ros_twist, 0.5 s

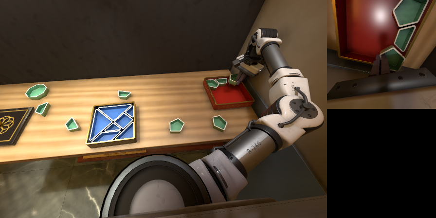R 727 -449 65, 0 0 -100, 88 48 0, 2. Base. Head -6 54. Camera 243 -8 548, 59 -6 -81, -10 -99 0

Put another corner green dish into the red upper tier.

twist: {linear: {x: -0.002, y: 0.000, z: -0.025}, angular: {x: 0.00, y: -0.02, z: 0.00}}
gripper: {position: 0.000}
cmd_vel: {linear: {x: 0.000, y: 0.000}, angular: {z: 0.000}}
head: {pan: 0.00, tilt: 0.00}
